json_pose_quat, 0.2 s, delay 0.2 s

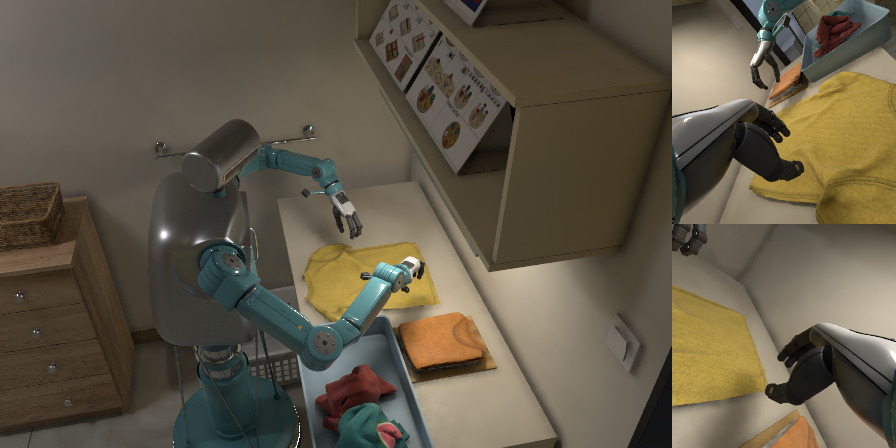R 609 -101 131, 23 24 -94, 66 67 34, 40, tips 15 20 124, 21 74 125, 4 75 125. L 467 181 130, 8 -15 -99, -50 85 -17, 44, tips 15 -17 124, 22 -76 125, 4 -77 125. Base. Camera 193 -1419 1378, 12 79 -60, 99 -17 -3
{"right": {"position": [0.609, -0.101, 0.131], "rotation": [0.063, 0.375, 0.911, 0.159], "gripper": 0.040, "thumb": [0.015, 0.020, 0.124], "index": [0.021, 0.074, 0.125], "middle": [0.004, 0.075, 0.125]}, "left": {"position": [0.467, 0.181, 0.130], "rotation": [0.021, -0.262, 0.961, -0.082], "gripper": 0.044, "thumb": [0.015, -0.017, 0.124], "index": [0.022, -0.076, 0.125], "middle": [0.004, -0.077, 0.125]}, "base": [0.000, 0.000, 0.000]}

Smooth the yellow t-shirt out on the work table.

{"right": {"position": [0.606, -0.101, 0.134], "rotation": [0.065, 0.375, 0.911, 0.159]}, "left": {"position": [0.465, 0.181, 0.132], "rotation": [0.023, -0.262, 0.961, -0.082]}, "base": [0.009, 0.000, 0.001]}
